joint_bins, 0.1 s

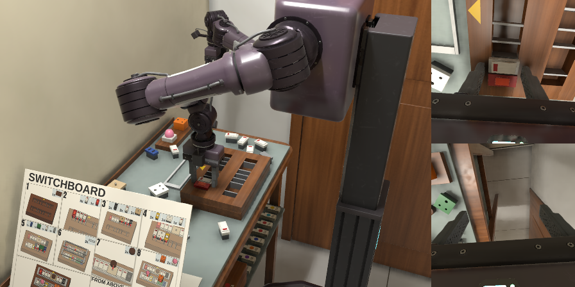R joints 21 15 16 82 26 -108 -45, 511 -452 182, 0 0 -100, 0 -100 0, 110. L joints 71 21 -110 103 -68 -23 82, 333 45 83, 0 1 -100, -100 -1 0, 56. Torso joints 848. Base. Camera -170 1081 935, 35 -77 -53, -91 -40 -1

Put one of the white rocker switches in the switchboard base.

128 128 128 128 128 128 128 255 128 131 128 130 129 128 127 129 128 128 128 128
